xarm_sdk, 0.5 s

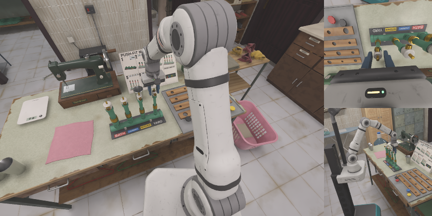R 549 202 253, 0 0 -100, -39 92 0, 33. Camera 0 151 805, 62 1 -78, 1 -100 0
arm.set_servo_cartesian([548.6, 202.1, 252.8, -180.0, -0.3, -157.3])
arm.set_gripper_position(253)

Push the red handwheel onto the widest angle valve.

arm.set_servo_cartesian([544.9, 160.0, 294.4, -180.2, -0.8, -153.7])
arm.set_gripper_position(477)
